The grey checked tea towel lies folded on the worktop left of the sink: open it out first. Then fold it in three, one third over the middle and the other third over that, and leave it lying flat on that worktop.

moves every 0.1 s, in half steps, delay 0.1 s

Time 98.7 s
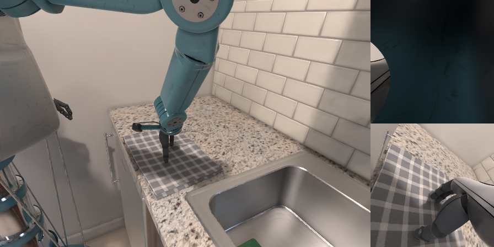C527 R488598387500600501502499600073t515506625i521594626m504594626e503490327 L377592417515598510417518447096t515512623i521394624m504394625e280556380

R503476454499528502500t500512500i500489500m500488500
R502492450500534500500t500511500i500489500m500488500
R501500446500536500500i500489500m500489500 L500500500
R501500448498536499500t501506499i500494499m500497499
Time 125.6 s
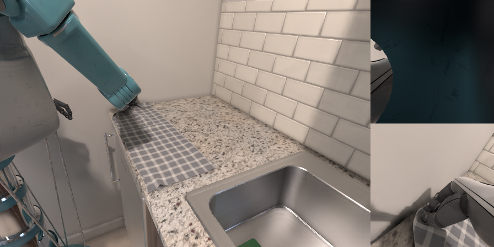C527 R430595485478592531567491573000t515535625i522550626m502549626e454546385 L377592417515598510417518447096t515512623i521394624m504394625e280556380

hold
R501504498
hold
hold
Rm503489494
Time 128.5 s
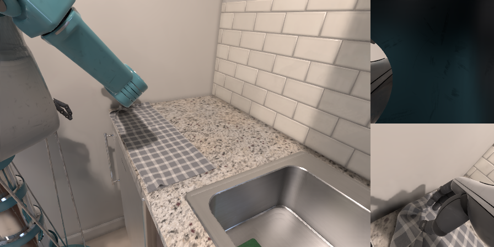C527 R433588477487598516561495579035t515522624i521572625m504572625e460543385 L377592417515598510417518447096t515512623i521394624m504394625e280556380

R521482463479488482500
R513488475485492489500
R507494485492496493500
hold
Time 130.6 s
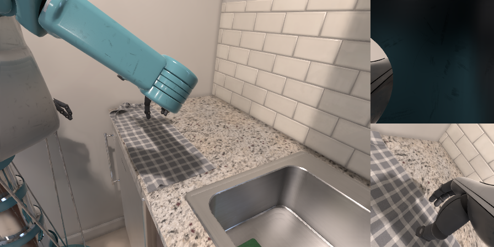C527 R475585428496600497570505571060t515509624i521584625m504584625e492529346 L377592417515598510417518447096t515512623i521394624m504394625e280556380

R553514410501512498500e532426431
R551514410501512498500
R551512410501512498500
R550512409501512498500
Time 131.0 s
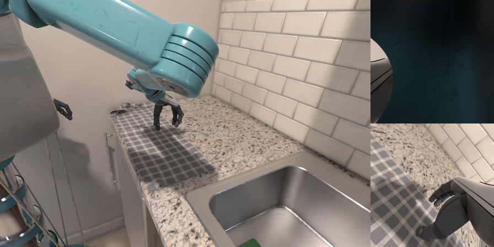C527 R486587409497600498576503565060t515509624i521584625m504584625e499514331 L377592417515598510417518447096t515512623i521394624m504394625e280556380

R551514410501512498500
R551514410501512498500
R551514410501512498500
R550512409500512500500
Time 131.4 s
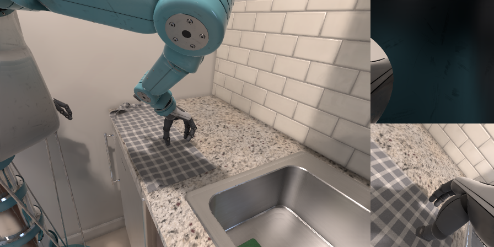C527 R497590390499600499582502558060t515509624i521584625m504584625e502495324 L377592417515598510417518447096t515512623i521394624m504394625e280556380

R545512416500512500500
R541510427501510498500
R530508447501508498500
R520506465
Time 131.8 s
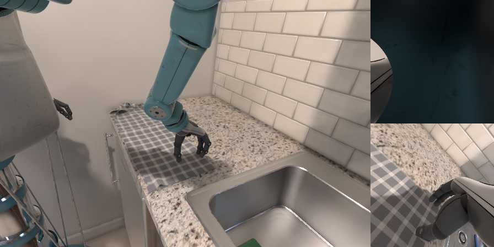C527 R507592372499600500586501551060t515509624i521584625m504584625e502483324 L377592417515598510417518447096t515512623i521394624m504394625e280556380

R510504482
hold
hold
hold
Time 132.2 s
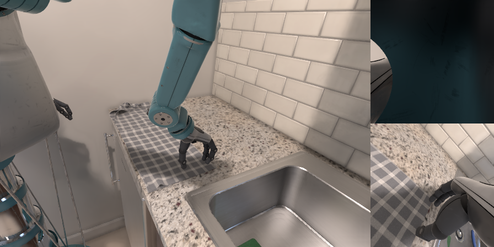C527 R510593367500600500587500550060t515509624i521584625m504584625e502481324 L377592417515598510417518447096t515512623i521394624m504394625e280556380

R499506502500502500500
R497520503
R499530504
R499534504
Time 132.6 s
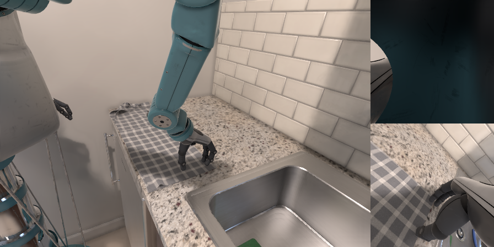C527 R509595368499600500587501549060t515509624i521584625m504584625e502483324 L377592417515598510417518447096t515512623i521394624m504394625e280556380

R499528502
R500516500
R500508500
R500506500
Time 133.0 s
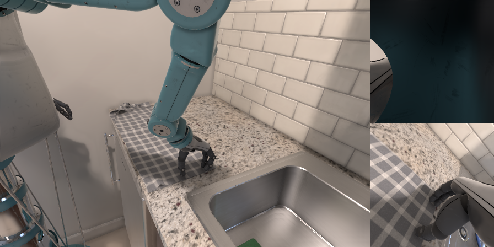C527 R509601368500600500587500549060t515509624i521584625m504584625e502490323 L377592417515598510417518447096t515512623i521394624m504394625e280556380

R500506500m500501500
Ri500501500
hold
Rt500500501
hold
Rm500502501
hold
Rt500504499i500495500m500496500
Rm500495500
Rt500504500i500495500
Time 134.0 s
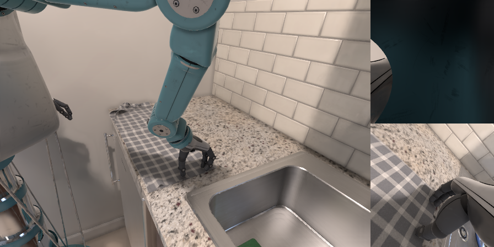C527 R509601368500600500587500549057t515510624i521582625m504583625e502490323 L377592417515598510417518447096t515512623i521394624m504394625e280556380

Rt500505500i500495500m500495500
Ri500495500m500495500
Rt500505500i500495500
Rt500505500i500495500m500496500
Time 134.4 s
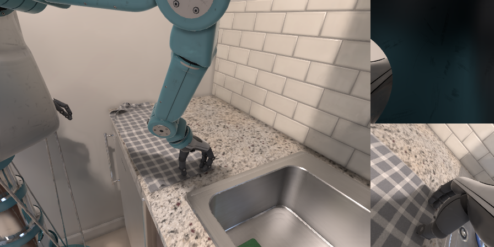C527 R509601368500600500587500549050t515513624i521578625m504577625e502490323 L377592417515598510417518447096t515512623i521394624m504394625e280556380

Ri500495500m500496500
Rt500505500i500495500m500496500
Rt500505500i500495500m500496500
R498508499t500505500i500495500m500496500
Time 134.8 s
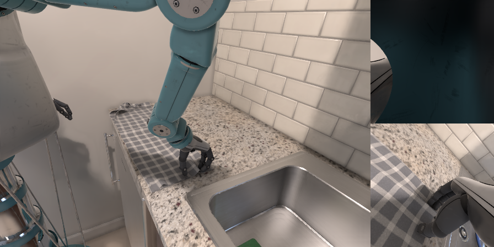C527 R509601368500600500587500549043t515516624i521573625m504573625e502490323 L377592417515598510417518447096t515512623i521394624m504394625e280556380

Rt500505500i500495500m500496501
R499506497t501506500i500495500m500496501
Ri500495500m500496500
Rt501506500i500494500m500495500
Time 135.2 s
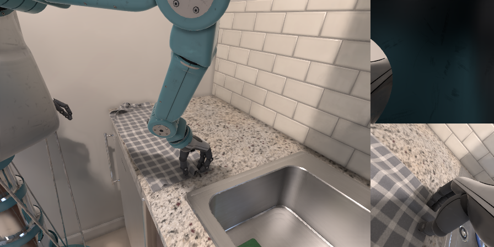C527 R509601368500600500587500549033t515520625i521568626m504567625e502490323 L377592417515598510417518447096t515512623i521394624m504394625e280556380

Rt500506500i500494500m500495500
Rt500506500i500494500m500495500
Rt500507500i500494500m500495500
Rt500507500i500494500m500495500
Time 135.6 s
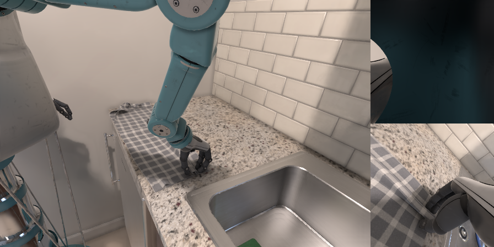C527 R509601368500600500587500549023t515524625i521562626m504561625e502490323 L377592417515598510417518447096t515512623i521394624m504394625e280556380

Rt500507499i500493499m500495500
Rt500507499i500493499m500495500
Rt500507499i500493499m500495500
Ri500493500m500495500
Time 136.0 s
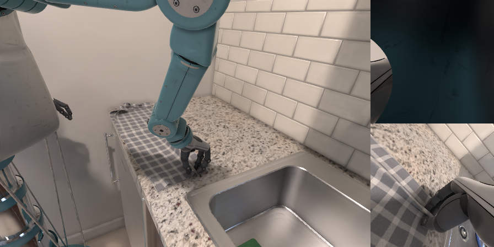C527 R509601368500600500587500549012t515529625i521556626m504556625e502490323 L377592417515598510417518447096t515512623i521394624m504394625e280556380

Rt500501500i500499499m500494500
Rm500494500
R500500500500500500500t501501500i500499499m500496499
R501494496t502513496i499489497m500497497
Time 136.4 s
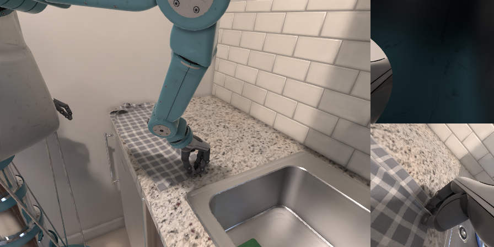C527 R510601368500600500587500549006t515531624i521554625m504550626e502490323 L377592417515598510417518447096t515512623i521394624m504394625e280556380

R504486489498500499500t503524492i498482494m501494496
R510478476t503530488i498479491m501492495
R520478460
R527484450t504530487i499480490m500491495
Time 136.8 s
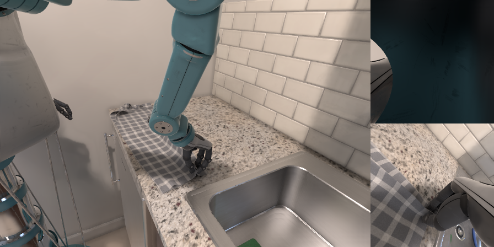C527 R511597365500600499587500549001t515534624i520550625m505549625e502486324 L377592417515598510417518447096t515512623i521394624m504394625e280556380

R531496445t504530487i499479490m500490495
R527506450
R522514461t504531487
R514514477m501490495
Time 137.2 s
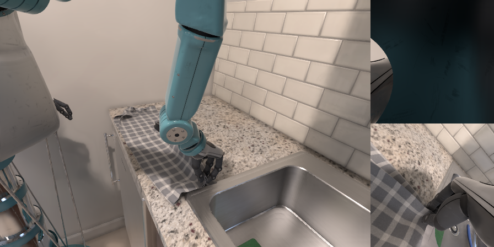C527 R517597354500600499587500549000t515534624i521550625m504548625e502480324 L377592417515598510417518447096t515512623i521394624m504394625e280556380

Rt504532486i498479489
Ri498478489
Rm502490495
hold
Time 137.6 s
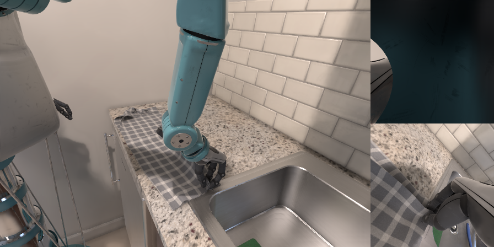C527 R518598352500600499587500549000t515534625i521550625m503548625e502481324 L377592417515598510417518447096t515512623i521394624m504394625e280556380

Rt503526490i498484493m502495497
Rt501505498i500506500m500512500
Rt500482501i500530502m499530501
Rt500476500i500533500m499532500
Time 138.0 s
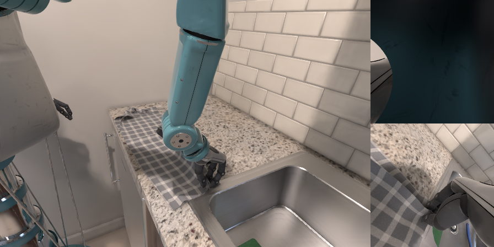C527 R518598352500600499587500549002t515534624i522550626m505550625e502481324 L377592417515598510417517447096t515512623i521394624m504394625e280556380

Rt500474500i499528499m500523500
Rt500487499m500512499
Rt500496499i500504499
hold
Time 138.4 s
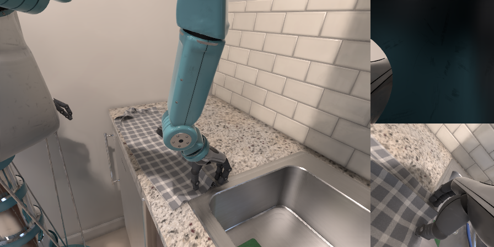C527 R518598352500600499587500549060t515509624i521584625m504583625e502481324 L377592417515598510417518447096t515512623i521394624m504394625e280556380

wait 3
R500502500
hold
R500504500
R499506497
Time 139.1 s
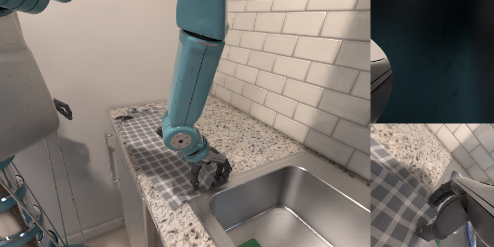C527 R518599352500600499587500549060t515510624i521584625m504585625e502481324 L377592417515598510417518447096t515512623i521394624m504394625e280556380

R497508497502500501500
R497506497
R497504497
R497504497
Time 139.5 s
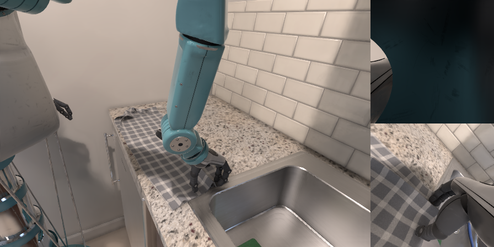C527 R518600352500600500587500549060t515510624i521584625m504585625e502483323 L377592417515598510417518447096t515512623i521394624m504394625e280556380

R494502498
R494502498
Rm501499500
hold
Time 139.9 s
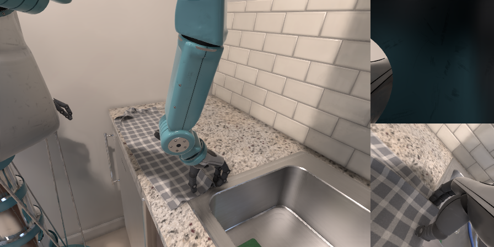C527 R517600352500600500587500549060t515510624i521584625m504585625e502483323 L377592417515598510417518447096t515512623i521394624m504394625e280556380

hold
Rt499499501i499500500
R500498500t500504500i500496500m500497500
R500486500t500510500i500491500m500491500
R499472504499498502500t500512500i500488500m499488500
R494460513t500501500i500499500m499499500
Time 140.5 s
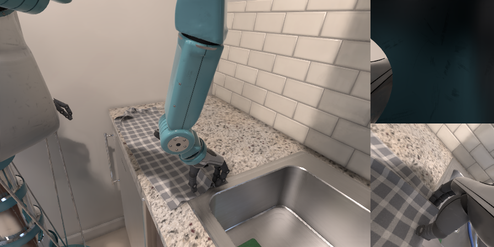C527 R517599352500600500587500549053t515513624i521580625m505581625e502482323 L377592417515598510417517447096t515512623i521394624m504394625e280556380

R487454525499496502500t501512498i500493499m500497499
R475462549499490502500t500501500i500497500m500497500
R461474571497486501500t500503500
R452482585497484501500t499500501i500498501m500496501
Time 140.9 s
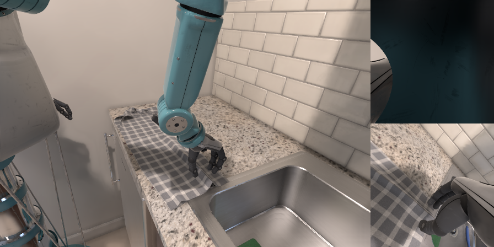C527 R515591355499600499586501551038t516522624i521573625m504576625e501474325 L377592417515598510417518447096t515512623i521394624m504394625e280556380

R450484591499484504500t500509498i500495499m500498499
R450486593499482504500t501520495i500487497m500495498
R450486593499482504500t500502500i500498500m500498500
R450486593499482504500t500493502i500504501m500501501
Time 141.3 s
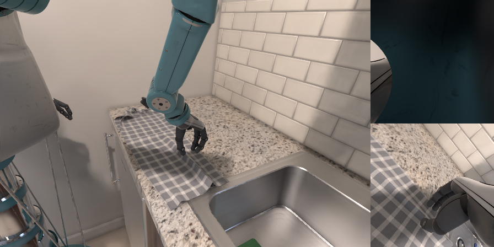C527 R503587376497600497578504562023t516531622i521566624m504570624e502477327 L377592417515598510417517447096t515512623i521394624m504394625e280556380

R450484593499482502500m500502501
R448484592499482502500
R446488592499482502500
R443492588499482502500
